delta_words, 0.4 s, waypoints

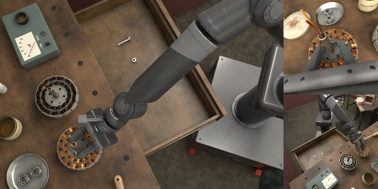R -189 898 86, -70 59 -40, -50 0 87, 47. Camera 1132, 0 97 26, 100 0 0

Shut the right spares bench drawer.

R right 30 up 44 away 18 tipaway 0
